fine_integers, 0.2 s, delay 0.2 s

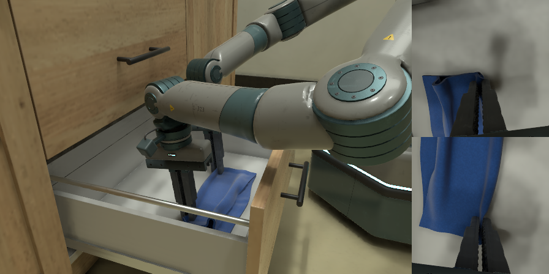R 509 247 121, -14 0 -99, 99 0 -14, 6. L 507 447 121, -14 0 -99, 99 0 -14, 7. Camera 279 958 558, 32 -85 -42, -94 -35 0
50923,24718,12144,-21442,-21508,1512,591,50725,44743,12114,-21502,-21464,1523,671

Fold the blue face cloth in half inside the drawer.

50700,24698,13814,-21575,-21622,1328,0,50451,44737,13643,-21621,-21575,1367,514
